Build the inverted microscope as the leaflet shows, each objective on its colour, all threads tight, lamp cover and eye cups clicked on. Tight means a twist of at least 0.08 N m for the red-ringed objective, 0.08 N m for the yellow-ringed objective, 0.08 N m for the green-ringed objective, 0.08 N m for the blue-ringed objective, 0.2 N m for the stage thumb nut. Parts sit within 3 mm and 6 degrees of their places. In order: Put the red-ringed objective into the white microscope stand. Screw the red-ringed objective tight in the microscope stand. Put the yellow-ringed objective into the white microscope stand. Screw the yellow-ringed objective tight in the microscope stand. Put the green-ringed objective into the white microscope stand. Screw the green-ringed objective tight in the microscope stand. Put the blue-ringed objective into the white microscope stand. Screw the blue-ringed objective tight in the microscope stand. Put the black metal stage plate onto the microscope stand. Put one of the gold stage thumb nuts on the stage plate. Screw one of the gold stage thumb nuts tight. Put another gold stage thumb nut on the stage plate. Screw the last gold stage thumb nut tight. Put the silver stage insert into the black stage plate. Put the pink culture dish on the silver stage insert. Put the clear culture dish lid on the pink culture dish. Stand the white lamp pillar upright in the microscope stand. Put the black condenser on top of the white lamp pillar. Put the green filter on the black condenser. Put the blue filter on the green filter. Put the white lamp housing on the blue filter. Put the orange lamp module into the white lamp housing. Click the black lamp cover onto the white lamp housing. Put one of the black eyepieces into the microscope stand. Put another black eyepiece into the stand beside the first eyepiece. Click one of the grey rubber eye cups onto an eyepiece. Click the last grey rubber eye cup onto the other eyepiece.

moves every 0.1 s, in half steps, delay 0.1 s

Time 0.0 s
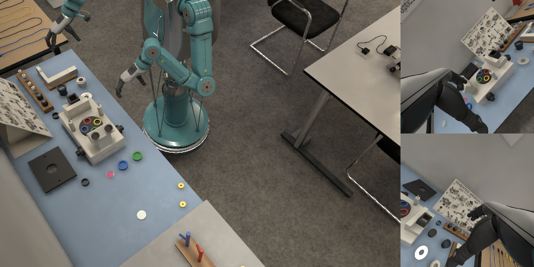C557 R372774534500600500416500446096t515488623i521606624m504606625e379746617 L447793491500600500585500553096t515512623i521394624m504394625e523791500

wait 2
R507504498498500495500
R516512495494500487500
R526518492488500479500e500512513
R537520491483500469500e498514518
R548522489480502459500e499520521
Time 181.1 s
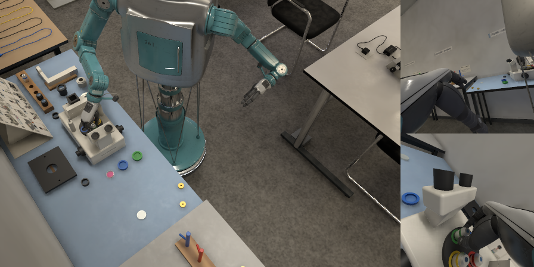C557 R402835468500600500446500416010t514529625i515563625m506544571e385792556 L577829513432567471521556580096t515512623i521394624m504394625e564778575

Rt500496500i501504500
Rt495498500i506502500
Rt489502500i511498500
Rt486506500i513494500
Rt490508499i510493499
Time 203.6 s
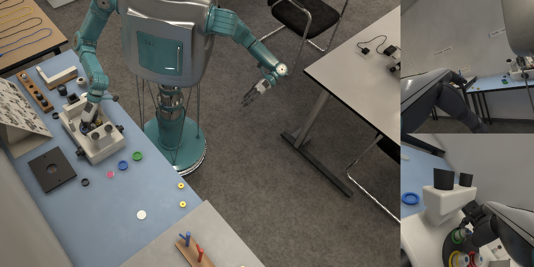C557 R402835468500600500446500416002t503534624i527558625m506544571e385792556 L577829513432567471521556580096t515512623i521394624m504394625e564778575

Rt510505499i495496498
Rt510505498i494496497
Rt510506498i494495498
Rt510507498i494494498
Rt509508498i496493498
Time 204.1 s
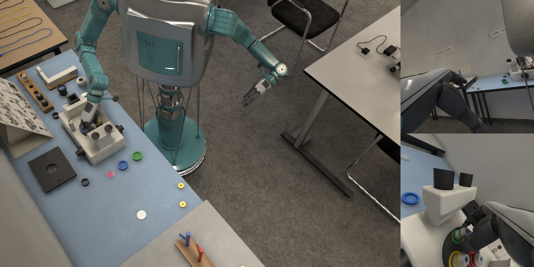C557 R402835468500600500446500416009t510529624i519562625m506544571e385792556 L577829513432567471521556580096t515512623i521394624m504394625e564778575

Rt505500500i496500500
Rt503498499i498502499
Rt502496499i500504499
Rt499497499i502503499
Rt494499500i507501500
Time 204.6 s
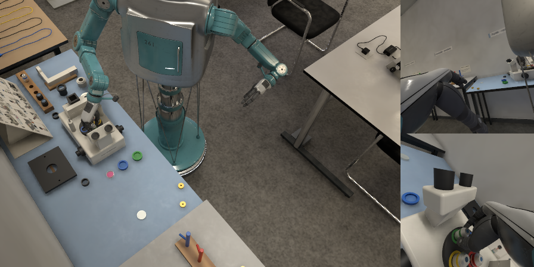C557 R402835468500600500446500416014t515526624i516566625m507544571e385792556 L577829513432567471521556580096t515512623i521394624m504394625e564778575

Rt488503500i512497500
Rt486507500i513494500
Rt491508500i509493500
Rt498508500i502493500
Rt505509500i497492499
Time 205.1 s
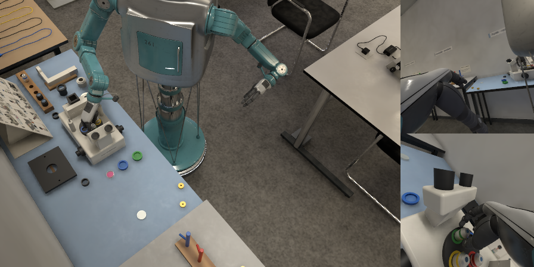C557 R402835468500600500446500416004t500533624i530560625m506544571e385792556 L577829513432567471521556580096t515512623i521394624m504394625e564778575

Rt507509499i495491498
Rt507506500i495494499
Rt507505499i496496498
Rt508504499i495496498
Rt509505499i495496498
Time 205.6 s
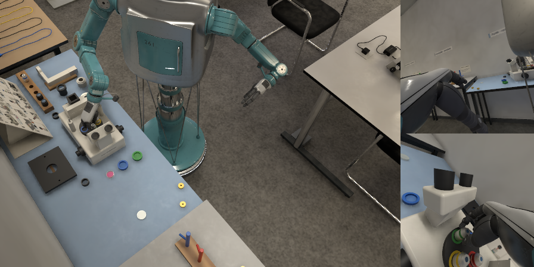C557 R402835468500600500446500416003t503533624i526558625m506544571e385792556 L577829513432567471521556580096t515512623i521394624m504394625e564778575

Rt510505499i495496498
Rt510506498i494495498
Rt510507498i494495498
Rt509508498i495494498
Rt508509498
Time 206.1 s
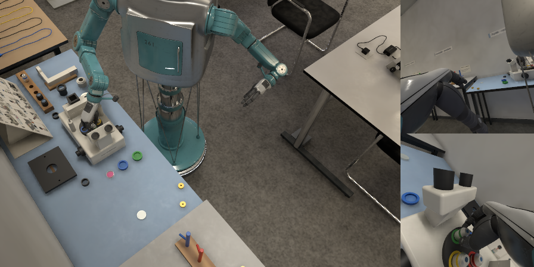C557 R402835468500600500446500416009t512529625i517562625m506544571e385792556 L577829513432567471521556580096t515512623i521394624m504394625e564778575

Rt504500499i498501499
Rt502497499i499504499
Rt500496499i500504499
Rt495498500i504503500
Rt490501500i510499500
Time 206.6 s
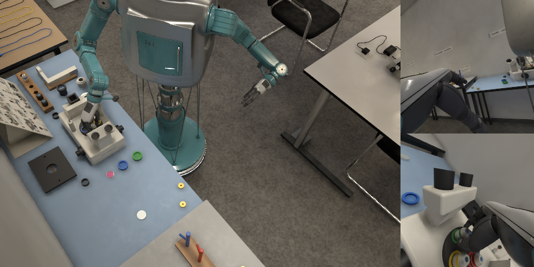C557 R402835468500600500446500416014t515526624i516566625m506544571e385792556 L577829513432567471521556580096t515512623i521394624m504394625e564778575

Rt486505500i513495500
Rt488507500i511493500
Rt495508500i505493500
Rt502509500i498492499
Rt507510499i495491498
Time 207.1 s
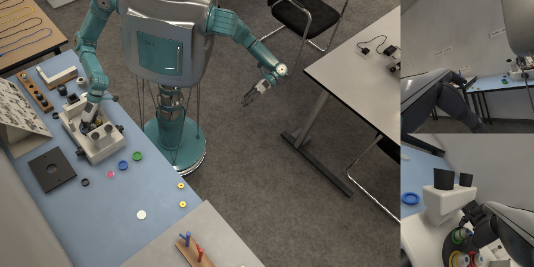C557 R402835468500600500446500416002t501534624i529558625m506544571e385792556 L577829513432567471521556580096t515512623i521394624m504394625e564778575

Rt508506500
Ri496495499
Rt508504499
Rt508504499i495496498
Rt510504498i495496497
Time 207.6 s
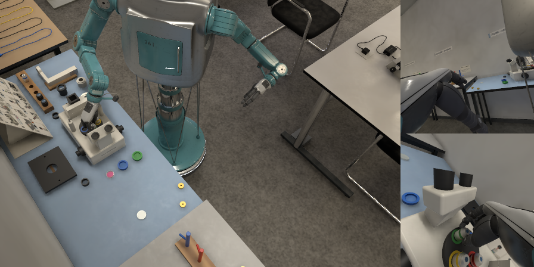C557 R402835468500600500446500416003t504533624i526558625m506544571e385792556 L577829513432567471521556580096t515512623i521394624m504394625e564778575

Rt510505498i494496497
Rt511506498i494495498
Rt510507498i495494498
Rt509508498i496493498
Rt505501500i497500500
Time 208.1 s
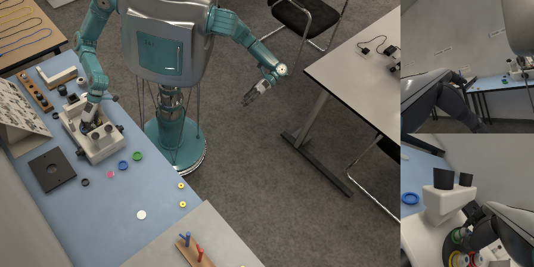C557 R401835468500600500446500416009t513529624i517563625m506544571e385792556 L577829513432567471521556580096t515512623i521394624m504394625e564778575

Rt502498500i498503500
Rt501496500i499504500
Rt498497499i502503499
Rt492500500i508501500
Rt487504500i513497500
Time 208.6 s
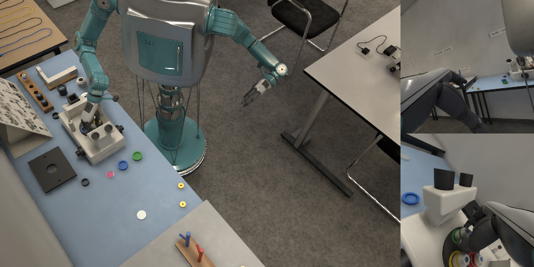C557 R402835468500600500446500416015t512525624i518567625m506544571e385792556 L577829513432567471521556580096t515512623i521394624m504394625e564778575

Rt486507500i513494500
Rt492508500i507493500
Rt500508499i501492499
Rt506509499i496491498
Rt508509499i495491498
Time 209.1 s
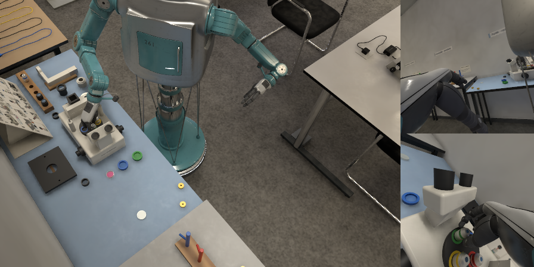C557 R402835468500600500446500416001t501534624i529557624m506544571e385792556 L577829513432567471521556580096t515512623i521394624m504394625e564778575

Rt508505500i496495499
Ri496496499
Rt508504499i495496498
Rt509505499i495496498
Rt510505498i494496497
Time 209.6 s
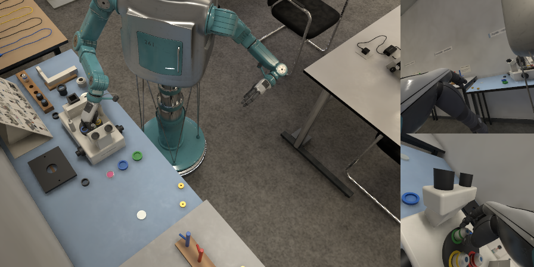C557 R402835468500600500446500416004t505532624i524559625m506544571e385792556 L577829513432567471521556580096t515512623i521394624m504394625e564778575

Rt510506498i494495498
Rt510507498i494494498
Rt509508498
Ri498493498
Rt503499499i498502499
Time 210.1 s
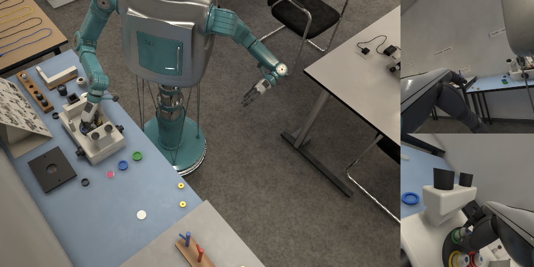C557 R402835468500600500446500416009t513529625i516563625m506544571e385792556 L577829513432567471521556580096t515512623i521394624m504394625e564778575

Rt502496499i499504499
Rt500496500i501504500
Rt495498500i506502500
Rt489502500i511498500
Rt486506500i513494500
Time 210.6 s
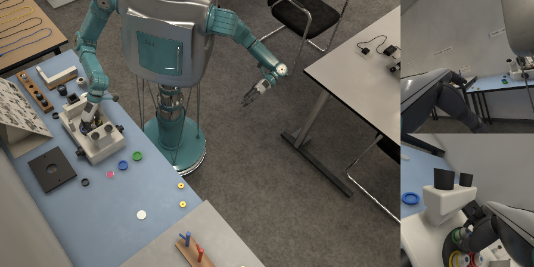C557 R402835468500600500446500416014t510526624i521566625m506544571e385792556 L577829513432567471521556580096t515512623i521394624m504394625e564778575

Rt490508500i510493500
Rt496508500i503493500
Rt503509499i497492498
Rt507509499i495491498
Rt508506500i496494499
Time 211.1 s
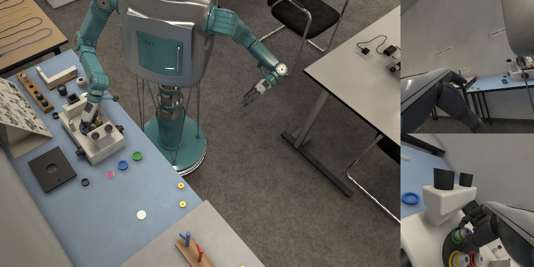C557 R402835468500600500446500416001t502535624i528557625m506544571e385792556 L577829513432567471521556580096t515512623i521394624m504394625e564778575

Ri496495499
Rt508505499i496496498
Rt509505499i495496498
R500502500t510505498i495496497
Rt511505498i494495498
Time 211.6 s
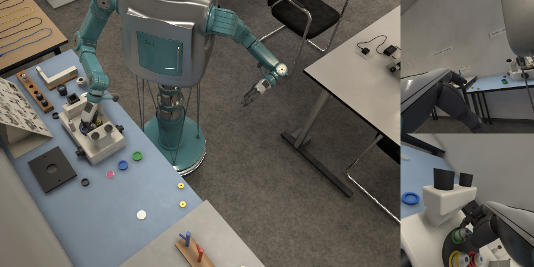C557 R402835468500600500446500416005t505532625i524560625m506544571e385792556 L577829513432567471521556580096t515512623i521394624m504394625e564778575

Rt511506498i494495498
Rt510507498i495494498
Ri496493498
Rt503500500i497501500
Rt502497500i499504500
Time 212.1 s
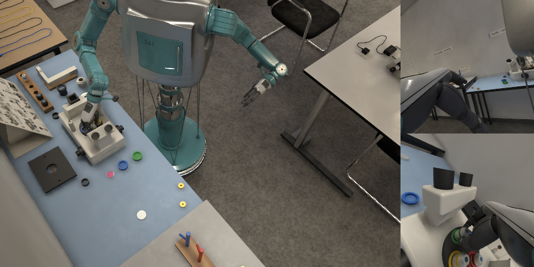C557 R401835468500600500446500416010t514529625i515563625m506544571e385792556 L577829513432567471521556580096t515512623i521394624m504394625e564778575

Rt501496500i500504500
Rt498498499i504503499
Rt491501500i509500500
Rt487505500i513496500
Rt487507500i512493500
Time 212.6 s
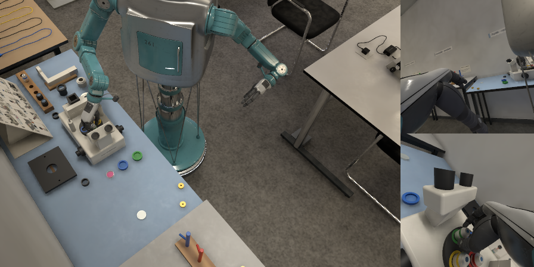C557 R402835468500600500446500416013t507527625i524566625m506544571e385792556 L577829513432567471521556580096t515512623i521394624m504394625e564778575

Rt493508499i506493499
Rt500508499i499492499
Rt506509499i495491498
Rt508506500i495493499
hold
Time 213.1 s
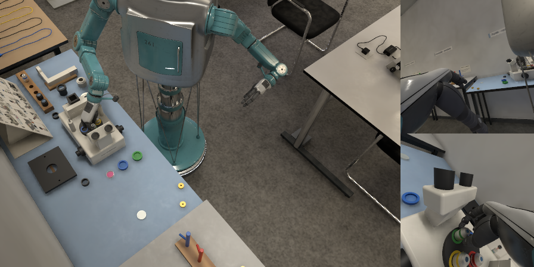C557 R402835468500600500446500416001t502535624i528557625m506544571e385792556 L577829513432567471521556580096t515512623i521394624m504394625e564778575

Rt508505500i496496499
Rt508505499i495496498
Rt509505499
Rt510505498i494496497
Rt510506498i494495497
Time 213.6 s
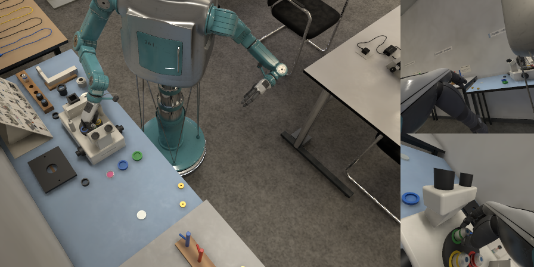C557 R402835468500600500446500416006t506531624i523560625m506544571e385792556 L577829513432567471521556580096t515512623i521394624m504394625e564778575

Rt510507498i494494498
Rt509508498i496493498
Rt505500500i497500500
Rt504498499i499502499
Rt502496499i499504499
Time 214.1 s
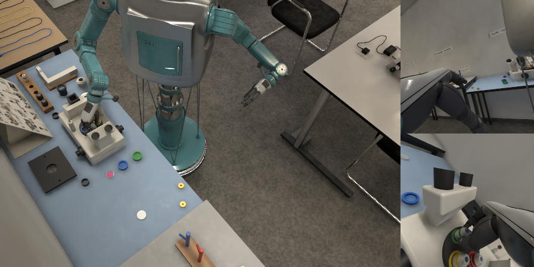C557 R402835468500600500446500416011t514528625i516564625m506544571e385792556 L577829513432567471521556580096t515512623i521394624m504394625e564778575

Rt499497500i501503500
Rt493499500i507501500
Rt488503500i512497500
Rt486507500i513494500
Rt491508500i509493500
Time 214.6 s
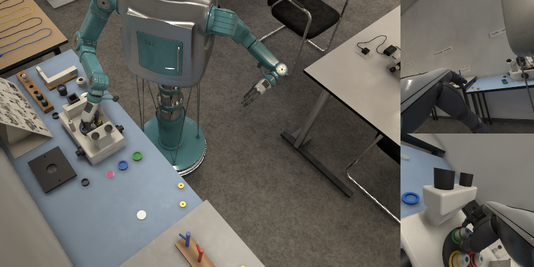C557 R402835468500600500446500416011t504528624i527564625m506544571e385792556 L577829513432567471521556580096t515512623i521394624m504394625e564778575

Rt498508500i502493500
Rt505509499i497491498
Rt507509499i495491498
Rt508506500i496494499
Rt507505500i496496499
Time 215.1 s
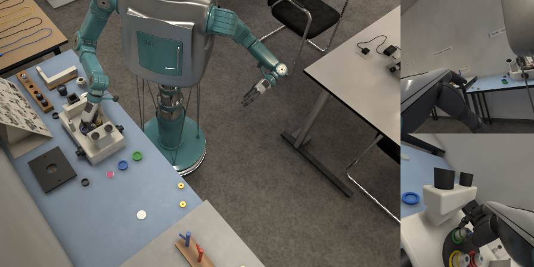C557 R402835468500600500446500416001t502534624i528557625m506544571e385792556 L577829513432567471521556580096t515512623i521394624m504394625e564778575

Rt508504499i495496498
Rt509505499i495496498
Rt510505498i494496497
Rt510506498i494495497
Rt510507498i494495498
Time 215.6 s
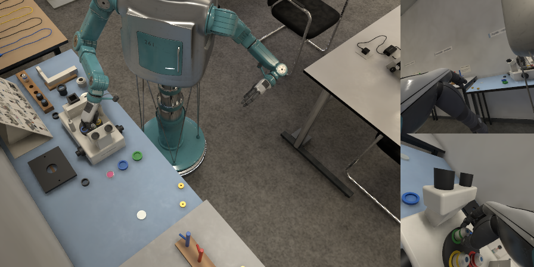C557 R402835468500600500446500416007t508530625i522561625m506544571e385792556 L577829513432567471521556580096t515512623i521394624m504394625e564778575

Rt509508498i495494498
Rt508508498
Rt504499499i498501499
Rt502496499i499504499
Rt500496500i500504500
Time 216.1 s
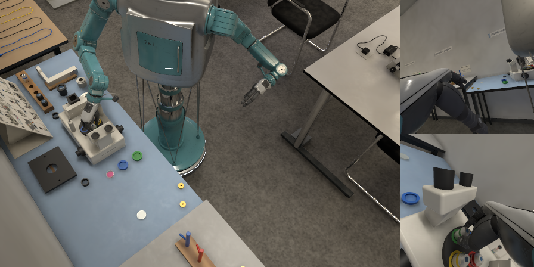C557 R402835468500600500446500416012t515527624i516564625m506544571e385792556 L577829513432567471521556580096t515512623i521394624m504394625e564778575

Rt495498500i504503500
Rt490501500i510499500
Rt486506500i513495500
Rt488507500i512493500
Rt495508500i505493500
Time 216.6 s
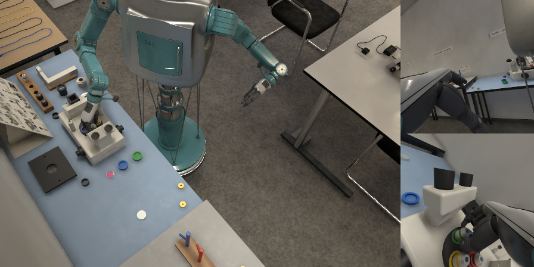C557 R402835468500600500446500416009t502529624i529563625m506544571e385792556 L577829513432567471521556580096t515512623i521394624m504394625e564778575

Rt502509499i498492499
Rt507510499i495491498
Rt508506500i495493499
Ri496495499
Rt508504499i496496498
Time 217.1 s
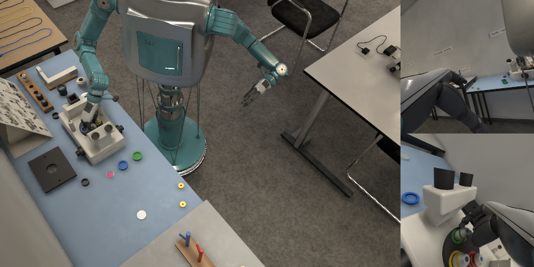C557 R402835468500600500446500416002t503534625i527557625m506544571e385792556 L577829513432567471521556580096t515512623i521394624m504394625e564778575

Rt508505499i495496498
Rt510505498i495496497
Rt510505498i494496498
Rt510506498i494495498
Rt510507498i495494498
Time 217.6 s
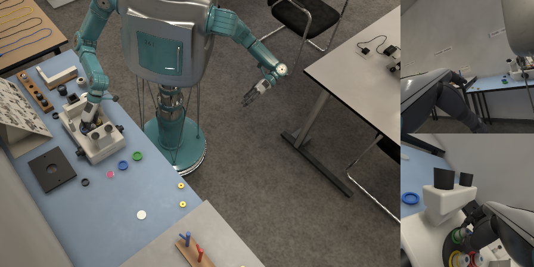C557 R402835468500600500446500416008t509530624i520562625m506544571e385792556 L577829513432567471521556580096t515512623i521394624m504394625e564778575

Ri496493498
Rt504501500i497500500
Rt503498500i499503500
Rt502496499i500504499
Rt499497499i503503499
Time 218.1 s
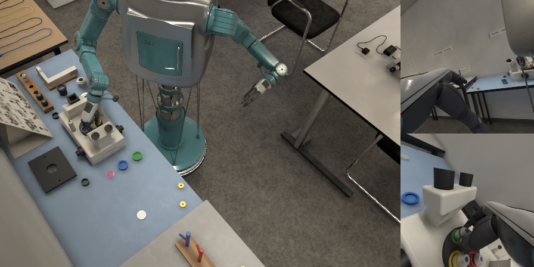C557 R402835468500600500446500416013t515527625i516565625m506544571e385792556 L577829513432567471521556580096t515512623i521394624m504394625e564778575

Rt492500500i508501500
Rt486504500i512497500
Rt486507500i513494500
Rt492508500i507493500
Rt500508499i501492499
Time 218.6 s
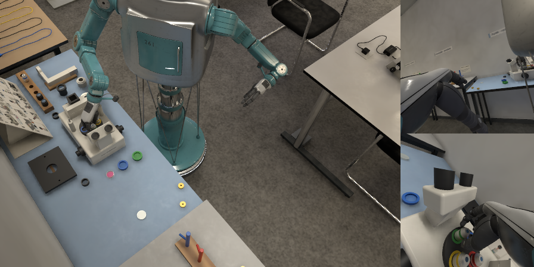C557 R402835468500600500446500416009t501530624i529563625m506544571e385792556 L577829513432567471521556580096t515512623i521394624m504394625e564778575

Rt505509499i495491498
Rt507509499i495491498
Rt507505500i496495499
Rt507503500
Ri496497498
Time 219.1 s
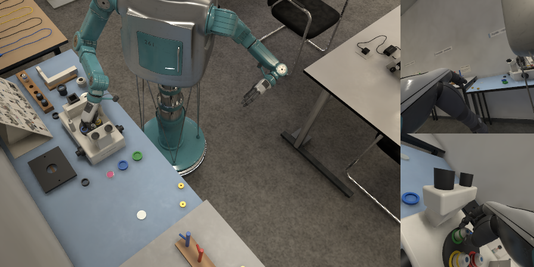C557 R402835468500600500446500416000t504535624i527557625m506544571e385792556 L577829513432567471521556580096t515512623i521394624m504394625e564778575

Rt508503499i495497498
Rt509503499i494497498
Rt510504498i494496498
Rt511505498i494495498
Rt511506498i495494498
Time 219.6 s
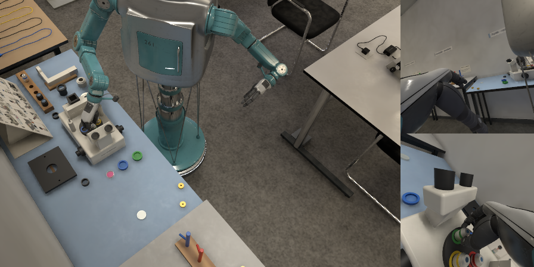C557 R402835468500600500446500416006t507531624i520561625m506544571e385792556 L577829513432567471521556580096t515512623i521394624m504394625e564778575

hold
Rt507505499i498495498
Rt506499500i499501499
Rt506495500i499505500
hold
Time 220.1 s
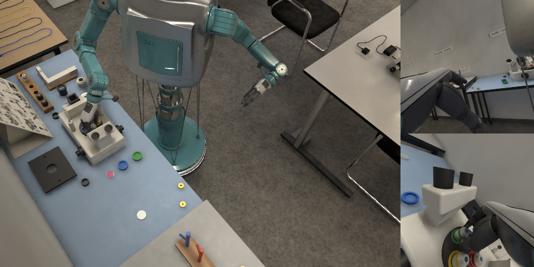C557 R401835468500600500446500416010t512528624i515564625m506544571e385792556 L577829513432567471521556580096t515512623i521394624m504394625e564778575

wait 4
Rm500500502
Rt500500501i500501500
Rm500500502
R500502500t500504500i500496500m500500502
R497502501t500505500i500496500
Rt500505500i500496500
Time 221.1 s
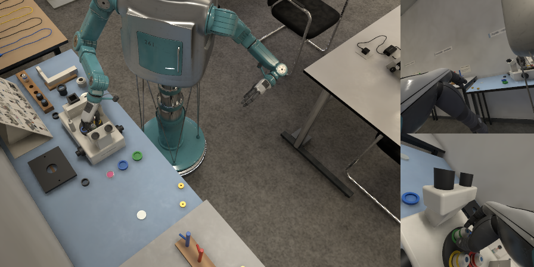C557 R402835468500600500446500416014t515526624i515566625m507544573e385792556 L577829513432567471521556580096t515512623i521394624m504394625e564778575

Rt500501500i500496500
Rt500503499i500498499
Rt501512497i502489497m500500498
Rt501520493i503482493m500500497
Rt502523492i504479492
R500500500t502523492i503479492m500500497
Rm500500497
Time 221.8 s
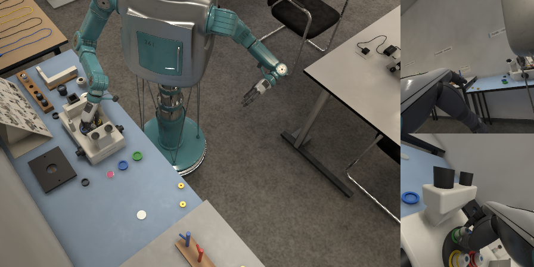C557 R401835468500600500446500416008t516530624i517563625m507544571e385792557 L577829513432567471521556580096t515512623i521394624m504394625e564778575

R500500500500510500500m500500497
R500500500500520500500m500500497
R500500500500524500500
R500500500500524500500m500500497
R500500500500526500500
